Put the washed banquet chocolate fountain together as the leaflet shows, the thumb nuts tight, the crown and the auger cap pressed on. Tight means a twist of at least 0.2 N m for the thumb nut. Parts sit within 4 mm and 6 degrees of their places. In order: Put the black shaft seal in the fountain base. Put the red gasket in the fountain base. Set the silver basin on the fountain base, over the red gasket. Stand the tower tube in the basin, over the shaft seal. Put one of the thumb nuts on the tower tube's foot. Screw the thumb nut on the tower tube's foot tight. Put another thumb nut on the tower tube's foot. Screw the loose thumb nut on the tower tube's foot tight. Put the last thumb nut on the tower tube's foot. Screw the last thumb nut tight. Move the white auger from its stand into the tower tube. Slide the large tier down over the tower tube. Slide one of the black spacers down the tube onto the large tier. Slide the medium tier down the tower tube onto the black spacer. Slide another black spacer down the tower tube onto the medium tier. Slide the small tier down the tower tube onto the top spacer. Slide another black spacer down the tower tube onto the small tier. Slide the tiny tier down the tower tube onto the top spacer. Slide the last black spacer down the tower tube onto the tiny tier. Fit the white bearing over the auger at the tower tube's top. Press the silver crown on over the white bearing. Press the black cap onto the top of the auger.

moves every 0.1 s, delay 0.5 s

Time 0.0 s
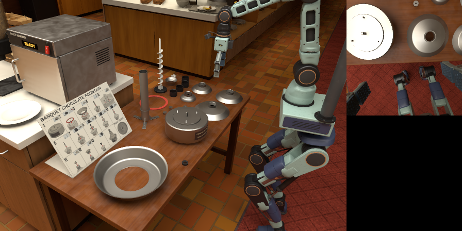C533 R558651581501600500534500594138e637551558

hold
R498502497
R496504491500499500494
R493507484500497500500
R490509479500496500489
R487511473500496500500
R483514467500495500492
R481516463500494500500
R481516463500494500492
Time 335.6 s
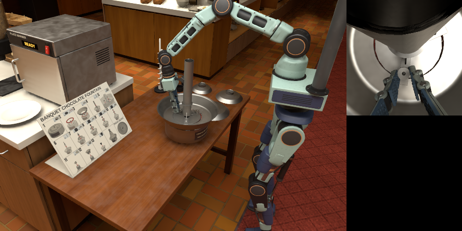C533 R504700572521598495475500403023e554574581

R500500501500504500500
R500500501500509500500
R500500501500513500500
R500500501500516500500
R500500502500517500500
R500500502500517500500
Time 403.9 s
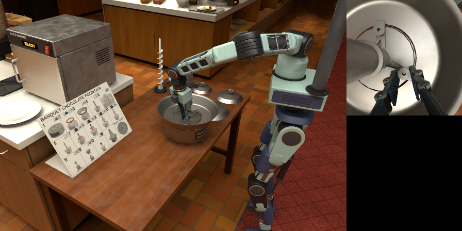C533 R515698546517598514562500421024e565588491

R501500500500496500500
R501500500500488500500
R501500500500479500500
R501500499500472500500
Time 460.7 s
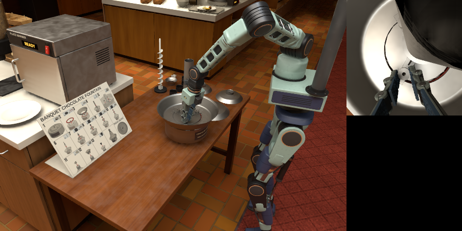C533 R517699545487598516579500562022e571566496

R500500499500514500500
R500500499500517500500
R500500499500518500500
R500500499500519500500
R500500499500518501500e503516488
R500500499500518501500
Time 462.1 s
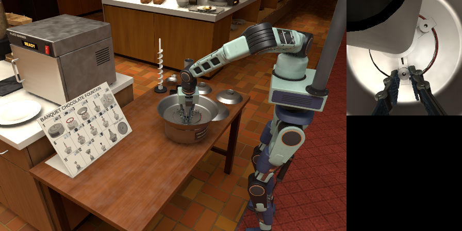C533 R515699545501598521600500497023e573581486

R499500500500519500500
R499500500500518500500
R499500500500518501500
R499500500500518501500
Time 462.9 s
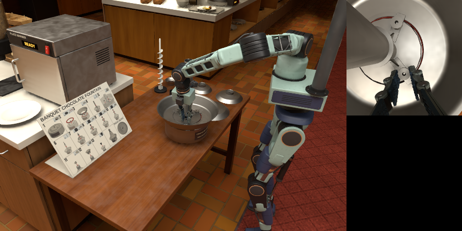C533 R515699546512598518583500444023e569588487

R499500500500506501500
hold
hold
R499500500500500500514
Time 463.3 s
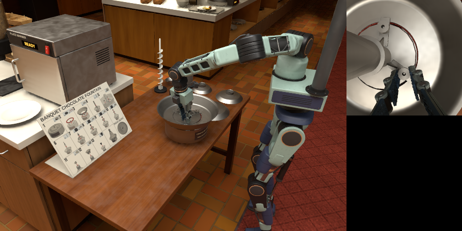C533 R515699546516598514566500425023e566590490

R499500500500500500508
hold
hold
R501500500500495500500
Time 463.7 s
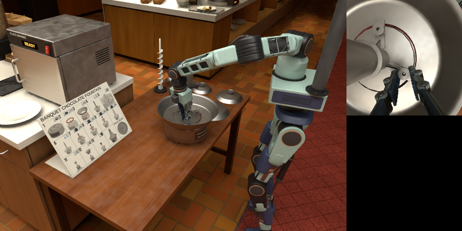C533 R515699546517598513562500421022e566591490

R501500499500488500500
R501500499500480500500
R501500499500472500500e510493491
R501500499500467500500
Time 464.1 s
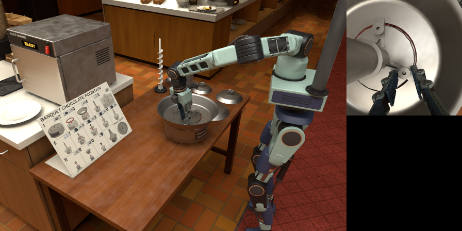C533 R514699546517598513562500421031e566591490

R501500499500466500500
R502500500501466500500
R502500500501466500500e509485496
R502499500500466500500
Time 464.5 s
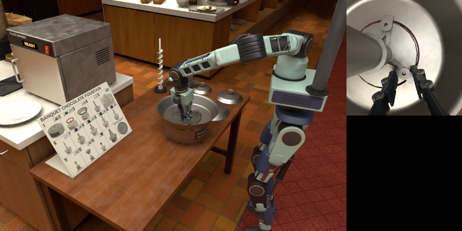C533 R515699546512598517581500442031e568588488

R502500500500466500500e504479505
R502500500500466500500
R502500500500466500500e498475514
R501499501500470500500
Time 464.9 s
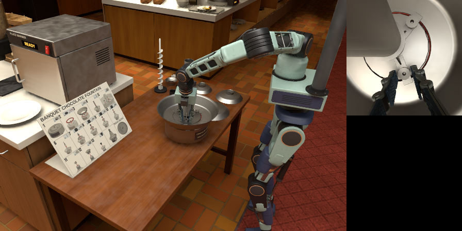C533 R515699545502598522600500490031e573582486

R501500501500476500500
R500500501500484500500
hold
hold
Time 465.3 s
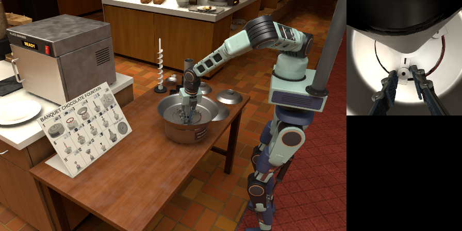C533 R516699545491598520592501540031e573572490

hold
R500500500500500500485
hold
hold
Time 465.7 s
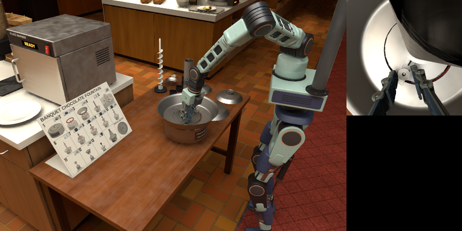C533 R517699545486598517578501562031e571565496

hold
hold
hold
R500500500500500500504
hold
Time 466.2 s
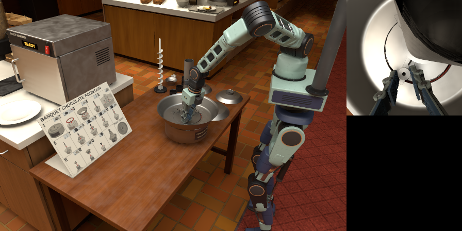C533 R517699545486598517578501562023e571565496

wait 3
R500500500500505500500
R500500500500509500500
R500500500500513500500
R499500500500517500500e505517485
R499500499500519500500
R499500499500519500500
R499500500500518500500
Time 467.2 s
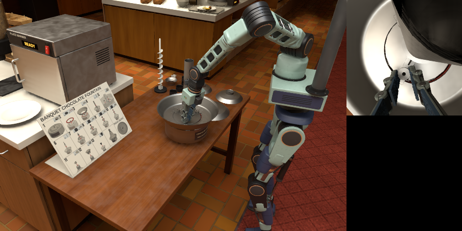C533 R516699545487598517581501558022e572567494

R499500500500518500500
R499500500500519501500
R499500500500519501500
R499500500500518501500e500513495
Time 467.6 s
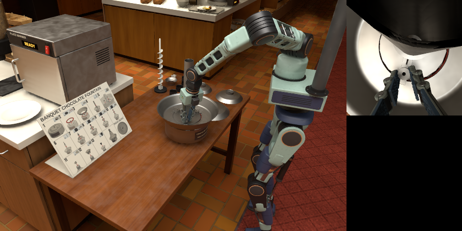C533 R516699545492598520594500535023e573574488

R499500500500518500500
R499500500500518500500
R499500500500518501500
R499500500500519501500
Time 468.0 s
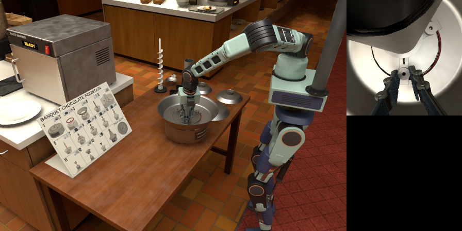C533 R516699545498598521600500508023e573579486

R499500500500518500500
R499500500500518500500
R499500500501518501500e496509501
R499500500500519501500
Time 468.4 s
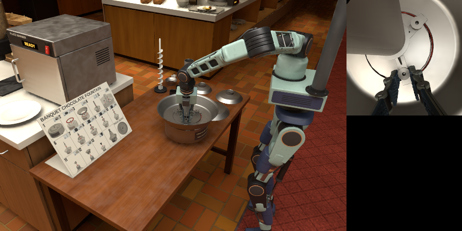C533 R515699545504598521598500480023e572584486

R499500500500519500500
R499500500500518500500
R499500500500517500500e496507503
R499500500500515501500
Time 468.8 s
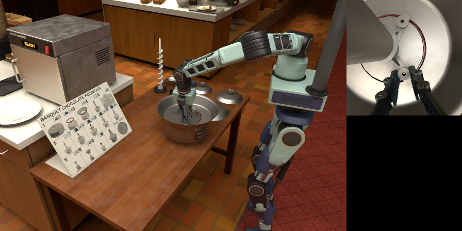C533 R515699546510598519589500454022e569587487

R499500500500511501500
R499500500500506500500
hold
hold
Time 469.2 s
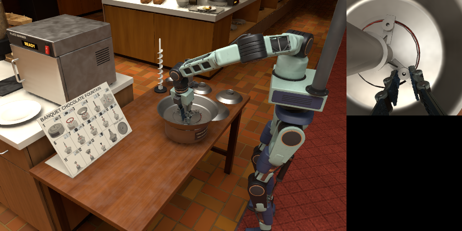C533 R515699546515598516572500431023e567590489

R500500500500500501514
R500500500500500501508
hold
hold
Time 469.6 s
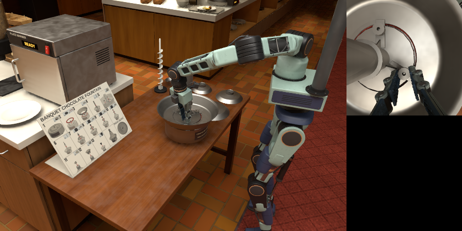C533 R515699546517598513562500421023e566591490

R500500500500498500500
R500500500500492500500
R500500500500484500500
R501500499500475500500e509495492
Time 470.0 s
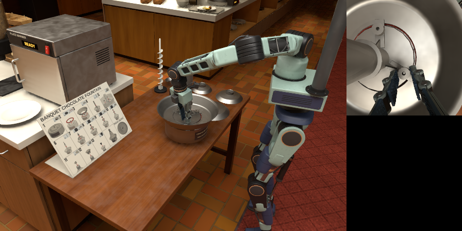C533 R515699546516598513562500421031e566591490

R502500499501469500500
R502499499501467500500
R501499499500466500500
R501500500500466500500e508486496
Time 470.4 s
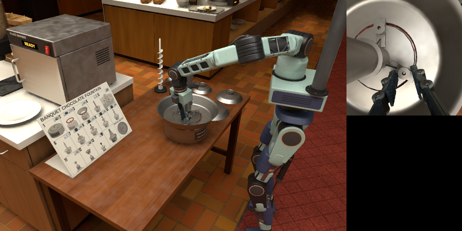C533 R515699546515598515568500427031e567590489

R502500500500466500500
R502500499500466500500
R502500500500467500500
R502500501500467500500e500478511
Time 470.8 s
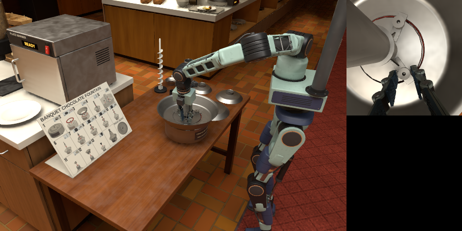C533 R515699545507598520594501465031e571584486

R502500501501467499500
R502500500501472499500
R501499500500480500500
R500500501499489500500
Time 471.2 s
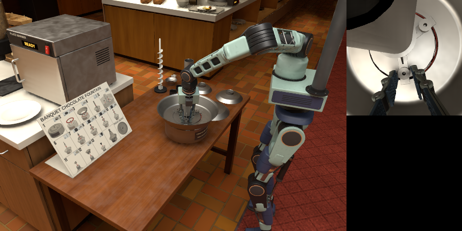C533 R516699545496598521599501516031e573576487

R500500500
hold
hold
R500500500500500500485
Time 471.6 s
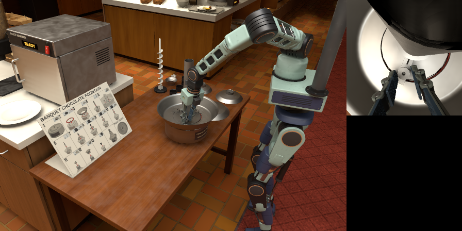C533 R517699544488598518582500557031e572567494

hold
hold
hold
hold
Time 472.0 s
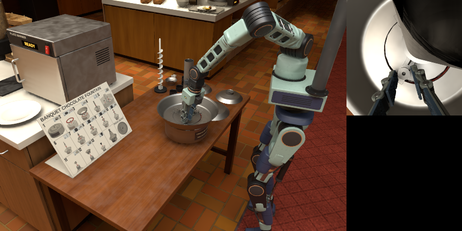C533 R517699545486598516579501562031e572566495

hold
R500500500500505500500
R500500500500509500504
R500500500500513500500
